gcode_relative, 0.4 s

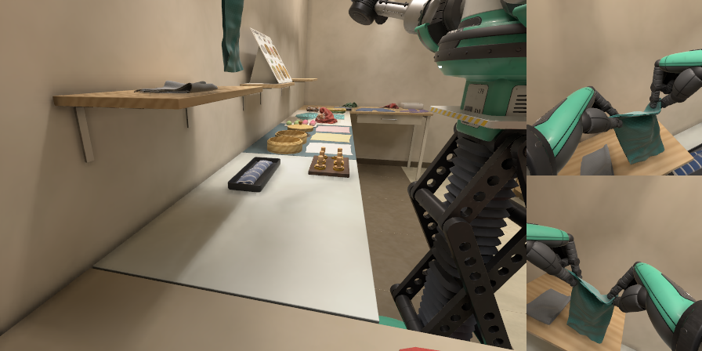R 592 -155 661, 36 37 -86, 93 -9 35, 0, tips 4 41 123, 18 44 123, 6 45 63, -10 43 56, -22 42 51. L 604 -66 663, 25 -44 -86, -92 17 -35, 0, tips 16 -40 126, 18 -54 126, 6 -45 62, -10 -43 56, -22 -41 51. Base. Camera 426 741 406, 12 -94 -33, -99 -12 0

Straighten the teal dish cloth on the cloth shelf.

G4 P0
